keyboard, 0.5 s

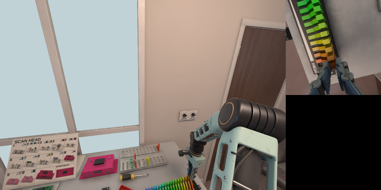R 307 659 444, 0 100 0, -18 0 98, 13. Base. Camera 756, 0 28 96, 100 0 0

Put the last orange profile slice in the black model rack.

> f4 x5
